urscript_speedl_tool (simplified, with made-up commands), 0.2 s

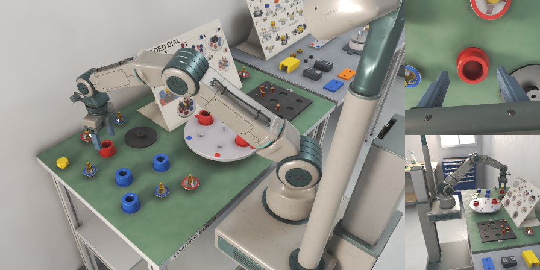R -327 826 956, 1 100 0, 36 0 93, 68. Base. Camera 885, 0 64 76, 100 0 0

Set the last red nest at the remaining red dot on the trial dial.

speedl(in_tool([-0.001, 0.003, 0.098, 0.00, 0.00, 0.00]), a=5)
rq_move(97)
set_base([0.000, 0.000, 0.00])
